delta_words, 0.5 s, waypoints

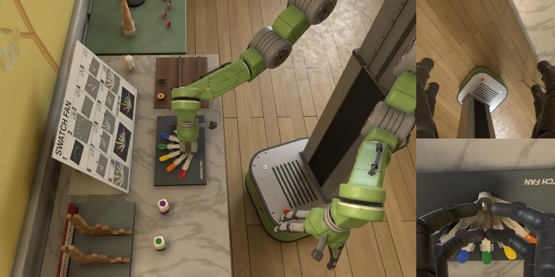R -48 1064 605, 0 100 0, 3 0 -100, 12, tips 18 -15 130, 18 14 130, -18 6 131, -18 -8 131. L 256 884 234, -16 99 -3, -83 -12 55, 126, tips 18 74 147, 18 -74 147, -18 -74 147, -18 74 147. Base. Camera 1898, 1 86 51, 100 -2 0

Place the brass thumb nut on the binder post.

R left 31 up 26 away 51 tipnear 4 tipleft 12 open 23t500490500i500511500m500518500r500484500 L right 0 tipaway 0 B500500500
